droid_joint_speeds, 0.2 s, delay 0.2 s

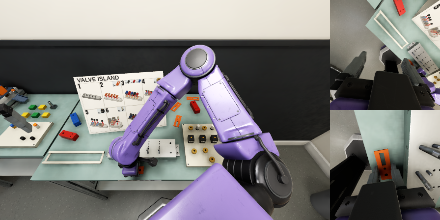R joints 116 17 53 125 -66 -63 55, 328 -35 13, 0 0 -100, 85 -52 0, 32. L joints 162 4 7 90 19 -87 32, 514 225 295, 0 0 -100, 0 -100 0, 94. Torso joints 713. Base. Head -34 49. Camera 115 -44 606, 55 -37 -75, -56 -83 0

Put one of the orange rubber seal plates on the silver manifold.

[0.25, 0.11, 0.14, 0.06, 0.38, -0.16, 0.07, 0.71, -0.01, 0.00, 0.00, -0.02, 0.00, -0.02, 0.00, 0.00, -0.003, 0.000, 0.000, 0.00, 0.00, 0.00]
